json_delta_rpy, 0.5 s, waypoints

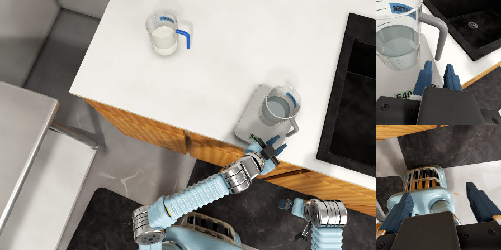R 424 -202 933, 0 0 -100, 0 -100 0, 94. L 599 -69 1016, 71 -52 -48, -60 -80 -1, 24. Camera 358 150 1950, 22 8 -97, 31 -95 -1

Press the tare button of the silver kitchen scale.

{"right": {"position": {"x": 0.2, "y": 0.1, "z": 0.0}}, "left": {"position": {"x": -7.9, "y": 7.9, "z": -26.2}, "rotation": {"roll": 5.3, "pitch": 8.3, "yaw": -1.5}, "grip": 0.00}}
